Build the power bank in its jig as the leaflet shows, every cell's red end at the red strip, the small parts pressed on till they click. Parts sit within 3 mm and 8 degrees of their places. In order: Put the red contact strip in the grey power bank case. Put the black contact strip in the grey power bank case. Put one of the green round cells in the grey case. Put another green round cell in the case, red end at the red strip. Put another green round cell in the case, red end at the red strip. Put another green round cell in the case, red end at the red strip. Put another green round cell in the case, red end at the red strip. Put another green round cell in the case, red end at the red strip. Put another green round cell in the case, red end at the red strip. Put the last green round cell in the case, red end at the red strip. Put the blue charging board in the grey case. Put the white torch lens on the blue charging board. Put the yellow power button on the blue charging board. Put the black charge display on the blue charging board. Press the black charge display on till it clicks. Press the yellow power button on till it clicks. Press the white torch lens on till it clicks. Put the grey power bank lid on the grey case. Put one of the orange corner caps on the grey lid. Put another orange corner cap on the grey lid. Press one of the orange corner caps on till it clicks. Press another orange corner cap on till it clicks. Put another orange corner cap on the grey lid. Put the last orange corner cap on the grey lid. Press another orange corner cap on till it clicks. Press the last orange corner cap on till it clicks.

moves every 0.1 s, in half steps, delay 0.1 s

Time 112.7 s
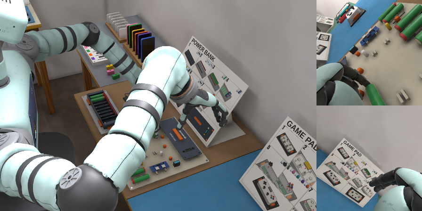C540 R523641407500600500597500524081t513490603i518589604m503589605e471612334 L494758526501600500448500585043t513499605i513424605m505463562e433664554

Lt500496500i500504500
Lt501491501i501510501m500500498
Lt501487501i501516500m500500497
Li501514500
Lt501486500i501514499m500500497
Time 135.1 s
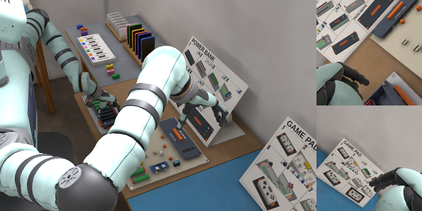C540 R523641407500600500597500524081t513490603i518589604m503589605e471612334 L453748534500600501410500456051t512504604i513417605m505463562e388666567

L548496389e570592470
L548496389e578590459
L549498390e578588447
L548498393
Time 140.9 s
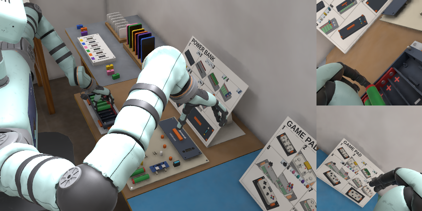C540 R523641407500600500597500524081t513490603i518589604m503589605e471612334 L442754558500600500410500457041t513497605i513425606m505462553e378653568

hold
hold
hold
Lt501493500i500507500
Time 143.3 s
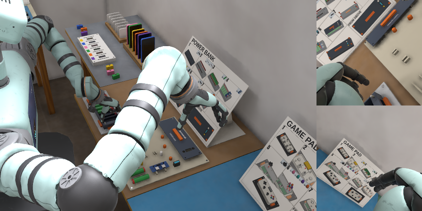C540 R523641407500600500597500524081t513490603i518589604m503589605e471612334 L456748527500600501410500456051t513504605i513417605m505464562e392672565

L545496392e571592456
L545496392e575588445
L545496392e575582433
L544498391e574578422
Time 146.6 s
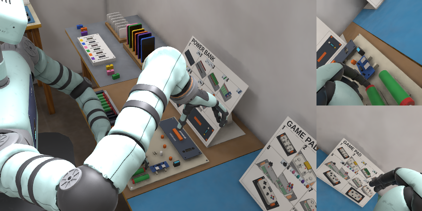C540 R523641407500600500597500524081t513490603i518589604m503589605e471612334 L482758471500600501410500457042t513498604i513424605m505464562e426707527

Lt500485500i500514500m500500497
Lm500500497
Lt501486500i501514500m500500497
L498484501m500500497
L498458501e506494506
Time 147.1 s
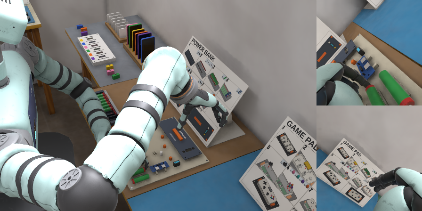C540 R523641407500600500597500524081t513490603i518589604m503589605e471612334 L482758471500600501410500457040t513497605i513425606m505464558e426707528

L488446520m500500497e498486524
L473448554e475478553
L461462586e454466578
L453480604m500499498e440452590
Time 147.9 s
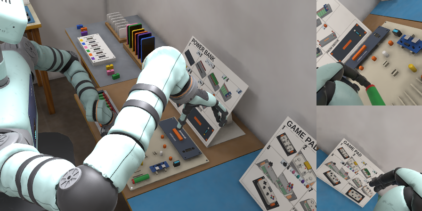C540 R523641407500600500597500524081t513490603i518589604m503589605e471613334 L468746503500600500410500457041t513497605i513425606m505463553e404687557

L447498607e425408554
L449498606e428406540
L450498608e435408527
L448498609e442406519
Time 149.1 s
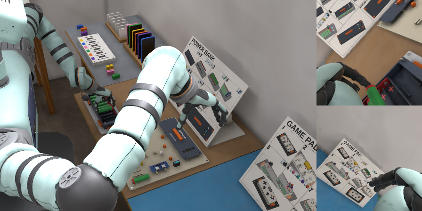C540 R523641407500600500597500524081t513490603i518589604m503589605e471612334 L444751553500600500410500457041t513497605i513425606m505463553e379653568

hold
hold
L499504498
L499512498
L497512499
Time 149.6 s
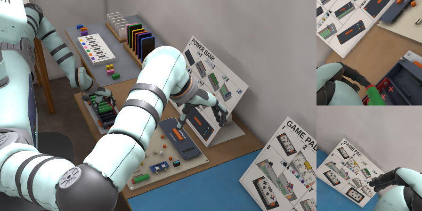C540 R523641407500600500597500524081t513490603i518589604m503589605e471612334 L444752553500600500410500457041t513497605i513425606m505463553e379655568

L496508497
L499504498
L499500498
hold
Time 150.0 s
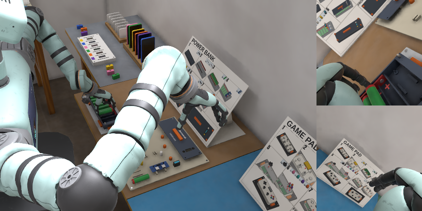C540 R523641407500600500597500524081t513490603i518589604m503589605e471612334 L444754553500600501410500457041t513497605i513425606m505463553e379656568

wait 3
Lt500493500i500507500
Lt500501500i500501500
Li500499500
Lt500501500i500498500
Lt500501500i500497500
Lt500502500i500497500
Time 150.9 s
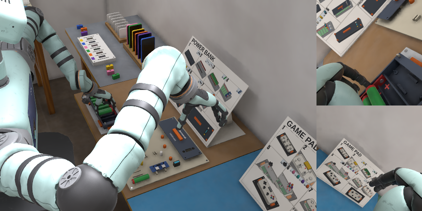C540 R523641407500600500597500524081t513490603i518589604m503589605e471612334 L444755553500600501410500457044t513499605i513423605m505463553e379656568

Lt500504500i500496500
hold
Lt500501500
hold
Lt500501500i500499500m500501504
L500496500m500501506
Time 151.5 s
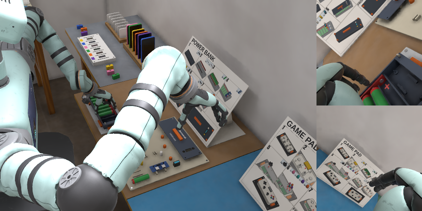C540 R523641407500600500597500524081t513490603i518589604m503589605e471612334 L444755553500600501410500457050t513503605i513418605m505463554e379656568

L504486491m500501506
L509466475m500500505
L521460447
L536472413
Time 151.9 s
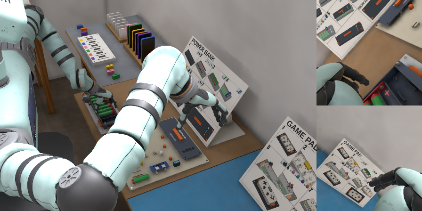C540 R523641407500600500597500524081t513490603i518589604m503589605e471612334 L447749547500600501410500456051t513504605i513417605m505464561e380655568

L545486392m500500501e548566496
L549494390
L549498390
L548498389
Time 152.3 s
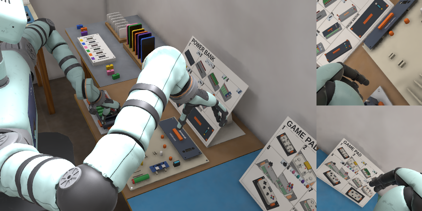C540 R523641407500600500597500524081t513490603i518589604m503589605e471612334 L457748527500600501410500456051t513504605i513417605m505464562e388667566

L548496389e575594454
L546496390e580586442
L549498390e578582431
L549498390e576576419
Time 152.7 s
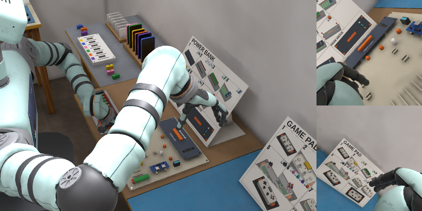C540 R523641407500600500597500524081t513490603i518589604m503589605e471612334 L469748500500600501410500456051t513504605i513417605m505464562e408693552

L549496390e572566412
L548496389e570556404
L545498395e564542405
L540502404e554528413
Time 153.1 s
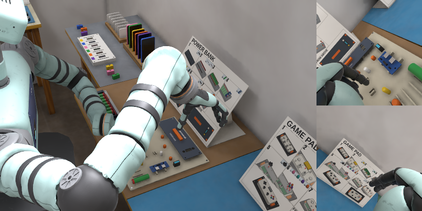C540 R523641407500600500597500524081t513490603i518589604m503589605e471613334 L480748476499600501410500456051t513504605i513417605m505464562e424705532

L532508425e539516430
L519516453e524508457
L508516477
hold
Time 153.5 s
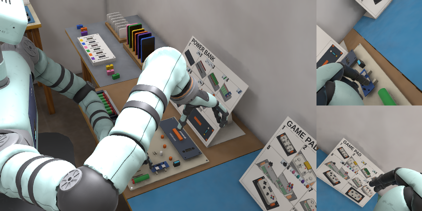C540 R523641407500600500597500524081t513490603i518589604m503589605e471613334 L485752464499600501410500456051t513504605i513417605m505464562e430708521

L498500501
hold
hold
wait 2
L497498504
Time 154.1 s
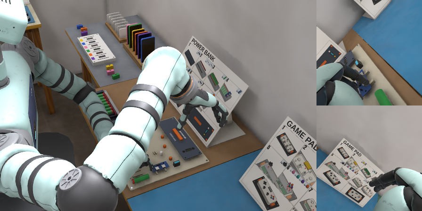C540 R523641407500600500597500524081t513490603i518589604m503589605e471613334 L485752464500600501410500457051t513504605i513417605m505464562e430708521

hold
hold
hold
L497512499
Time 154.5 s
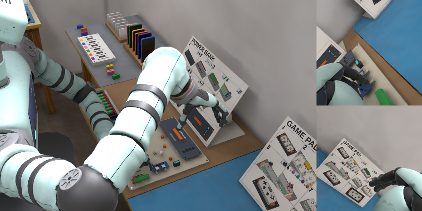C540 R523641407500600500597500524081t513490603i518589604m503589605e471613334 L485752464500600501410500457051t513504605i513417605m505464562e430708521

L499528498
L499526498
L497518499
hold
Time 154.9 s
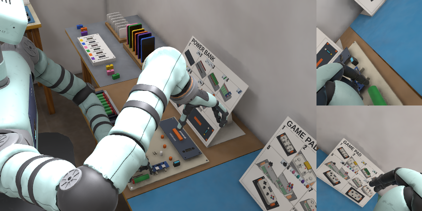C540 R523641407500600500597500524081t513490603i518589604m503589605e471613334 L485758464500600501410500457051t513504605i513417605m505464562e429708520

L498500501
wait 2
Lt500497500i500503500
Lt500495500i500505500
hold
Lt500496500i500504500
Lt500496500i500504500
Lt500496500i500504500
Lt500497500i500503500
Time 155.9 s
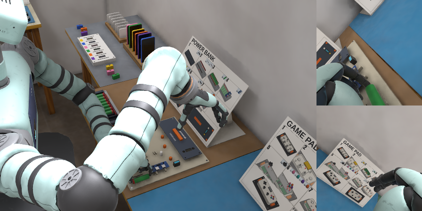C540 R523641407500600500597500524081t513490603i518589604m503589605e471613334 L485758464500600501410500457042t513499605i513424605m505464562e429708520

Lt500492501i500508501m500500498
Lt500487500i500513500m500500497
Lt500486500i500514500
Li501514500m500500497
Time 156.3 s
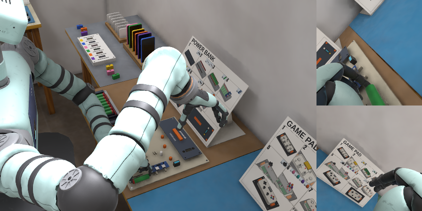C540 R523641407500600500597500524081t513490603i518589604m503589605e471613334 L485758464500600501410500457041t513497605i513425606m505464560e429708520

Lt500486500m500500497
hold
Lm500500497
hold
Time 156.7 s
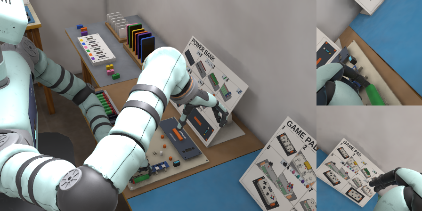C540 R523641407500600500597500524081t513490603i518589604m503589605e471613334 L485758464500600501410500457040t512497605i513425606m506464556e429708520

L498494501500502500500
L498470501500516500500t501486500m500499498e512480521
L496448505500534500500e519460547
L485446531500558500500e511432590
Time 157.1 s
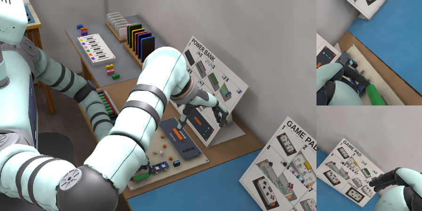C540 R523641407500600501597500524081t513490603i518589604m503589605e471612334 L485752464500600501405500468041t513497605i513425606m506463554e431704525

L471456559500576500500e492402626
L463472578498584501500
L459486587498588501500
L457494588499588503500
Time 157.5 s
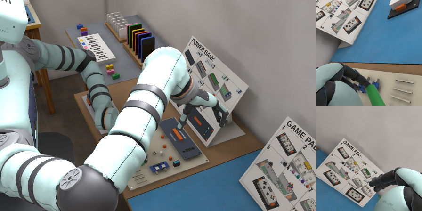C540 R523641407500600500597500524081t513490603i518589604m503589605e471612334 L478747479501600501404500529041t513497605i513425606m506463553e426682551

L458498585499586503500e473376566
L465498572498574501500e495382537
L472496561498562501500e520390512
L475496553498558501500e558384481
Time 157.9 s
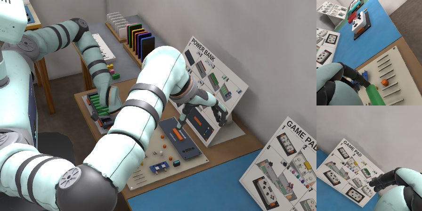C540 R523641407500600500597500524081t513490603i518589604m503589605e471612334 L470747495501600501435500576041t513497605i513425606m506463553e423658560

L478498551498552501500
L481494556500548500500e596388430
L482494558503550501500e570426440
L476496559503558501500e534466467
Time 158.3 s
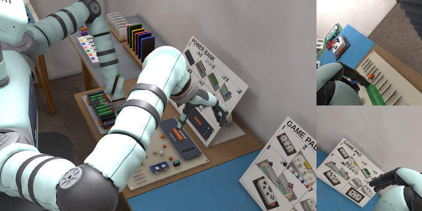C540 R523641407500600500597500524081t513490603i518589604m503589605e471612334 L466746506503600499468502595041t513497605i513425606m506463553e438637551

L466498567502568503500e504496495
L461498579504576503500e496506505
L459500587504580503500e503506498
L461498586504584503500e499512503
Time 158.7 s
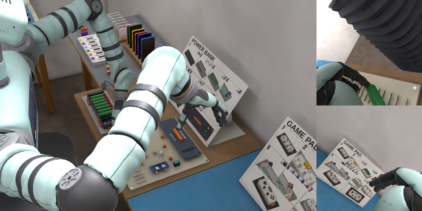C540 R523641407500600500597500524081t513490603i518589604m503589605e471613334 L458747523502600498523501597041t513497605i513425606m506463553e438636551

L461496586504588503500e493518508
L458500585504588503500e488520511
L460502584503586501500e485526515
L463510578503574501500e484526513
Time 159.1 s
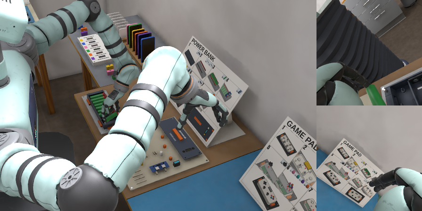C540 R523641407500600500597500524081t513490603i518589604m503589605e471612334 L450747541501600498577500564041t513497605i513425606m506463553e434640555

L473520554504548503500e488534511
L485520531503524501500e494528506
L492514514503510501500e501522502
Le502504499
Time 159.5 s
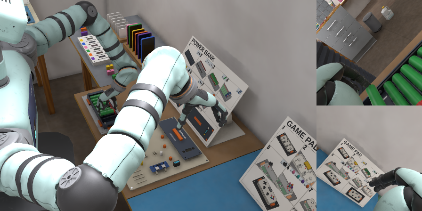C540 R523641407500600500597500524081t513490603i518589604m503589605e471612334 L447751549500600499590500544041t513497605i513425606m506463553e431645556

hold
hold
hold
hold
L499498498
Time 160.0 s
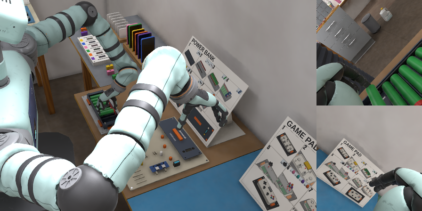C540 R523641407500600500597500524081t513490603i518589604m503589605e471612334 L447751549500600499590500544041t513497605i513425606m506463553e432645556

hold
hold
L498504497
L498512497e498518501
L499514498e495520503
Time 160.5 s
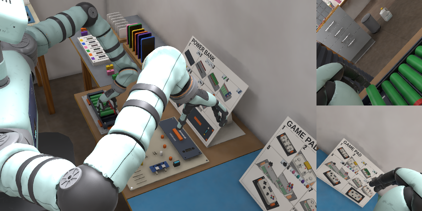C540 R523641407500600500597500524081t513490603i518589604m503589605e471612334 L447753549500600499590500543041t513497605i513425606m506463553e432647556

L497510499e495516503
L497504499t502486500i500513500m500499499e498510501
L498498501501500497500e500502500
L497498499
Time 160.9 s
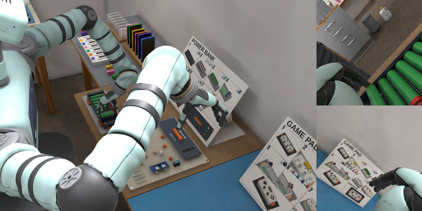C540 R523641407500600500597500524081t513490603i518589604m503589605e471612334 L447754549501600500590500543041t513497605i512425606m505462553e431649557

hold
hold
Lt500489500i500509500m500501501
Lt499497501i500500501m500501503
Lt499506500i500492500m500502506
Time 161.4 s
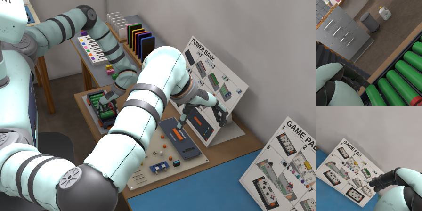C540 R523641407500600500597500524081t513490603i518589604m503589605e471612334 L447755549501600500590499543041t514497605i512424606m506463554e431649557

Lt499510499i501490499m500501507
Lt500513498m500501506
Lt500509498i501493498m500500504
Lt500505499
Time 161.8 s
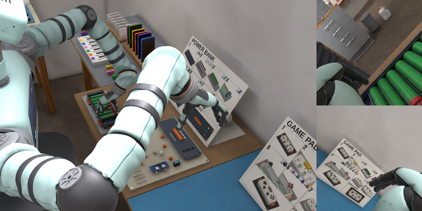C540 R523641407500600500597500524081t513490603i518589604m503589605e471612334 L447755549501600500590499543057t513509604i513414605m505464561e431649557

Li500497499
hold
hold
L501494497500496500500i500502501
L508476486500480500500t500494501i500510498e483494510
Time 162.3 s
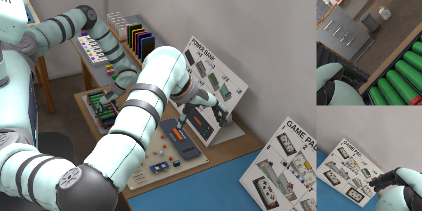C540 R523641407500600500597500524081t513490603i518589604m503589605e471612334 L447754549501600500590499545060t513511603i513411604m505464562e431649557

L519460473500462500500t500491500i500517491e472488516
L534466454500440500500t500488495i500514488
L546480438498424501500t500487488i500504493
L552490432497416499500t500490489i500501496
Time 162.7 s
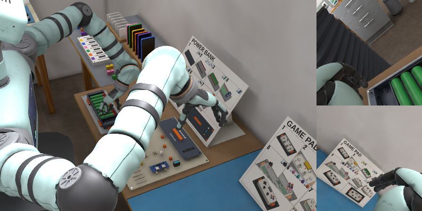C540 R523641407500600500597500524081t513490603i518589604m503589605e471612334 L454748539501600500563499577038t513497600i513429594m505464562e426648560

L553496431499414498500t500497499i500504498
L554498429499414498500t500502501i500502497
L554498429499414498500t500499498i499500500
L554496429499414498500t500495497i500502501m500500499e503500498
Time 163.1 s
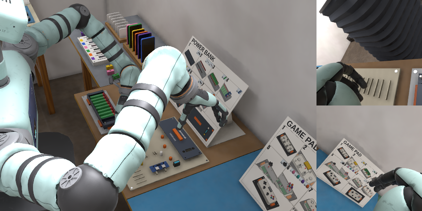C540 R523641407500600500597500524081t513490603i518589604m503589605e471612334 L466748524500600501504499600034t513493596i513431592m505464562e424650561

L554496429498414497500t499500497i500500499m500500501e514494492
L554498429498412497500t499500499i500500499e533488482
L553498427499412498500t500498500i501503498m500499500
L553498427499414498500t500500498i500499500m500499500
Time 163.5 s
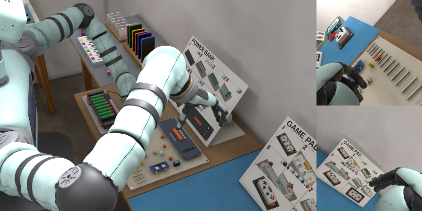C540 R523641407500600500597500524081t513490603i518589604m503589605e471612334 L478748509499600501442499582031t513491593i513432592m505464562e433646556

L554496429499414498500t500500498
L553496431501414497500e577500429
L552498432503414496500e574510422
L550498433503414498500e570522413
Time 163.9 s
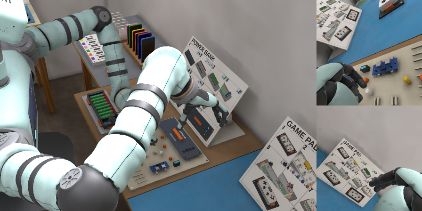C540 R523641407500600500597500524081t513490603i518589604m503589605e471613334 L491748493500600499405500530032t513491591i513430592m505463562e450644540

L550500433503416498500e563530408
L548510434502416499500e556540400
L543520437502422499500
L525528459503446498500
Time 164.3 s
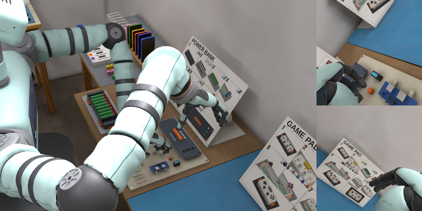C540 R523641407500600500597500524081t513490603i518589604m503589605e471613334 L502751479500600499405499469032t513491591i513430592m505463562e462652520

L508532482502472499500
L500520496
L497506502502498499500
hold
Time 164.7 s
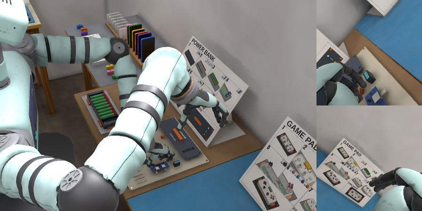C540 R523641407500600500597500524081t513490603i518589604m503589605e471612334 L503755477500600501410500457032t513491591i513430592m505463562e463658515

L497498499
L499500498
L500512500e495522503
L498524501e490540508
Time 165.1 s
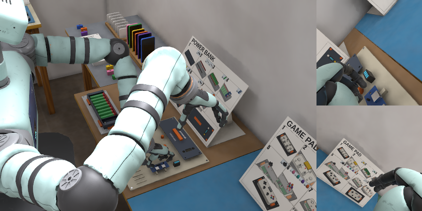C540 R523641407500600501597500524081t513490603i518589604m503589605e471612334 L503757476500600501410500457032t513491591i513430592m505463562e462660515

L497526502e490536503
L498518501
L498508501
hold
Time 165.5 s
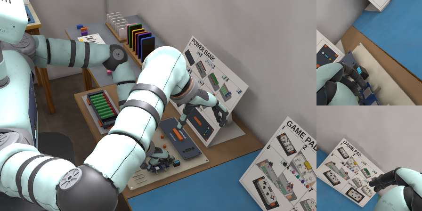C540 R523641407500600500597500524081t513490603i518589604m503589605e471612334 L503761477500600501410500457032t512491591i513430591m505463562e461665516

hold
hold
Lt501498500i500503500
Lt501495500i500505500
